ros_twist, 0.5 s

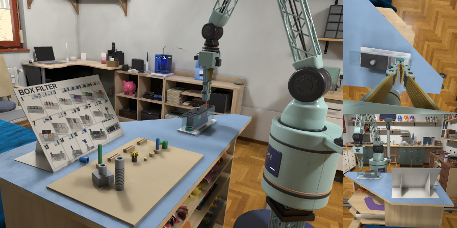R 368 -364 150, 0 0 -100, -60 -80 0, 2. Base. Camera 751 1013 465, -14 -95 -29, -99 13 6

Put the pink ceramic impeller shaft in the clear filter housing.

twist: {linear: {x: 0.000, y: 0.000, z: -0.039}, angular: {x: 0.00, y: 0.00, z: 0.00}}
gripper: {position: 0.000}
cmd_vel: {linear: {x: 0.000, y: 0.000}, angular: {z: 0.000}}
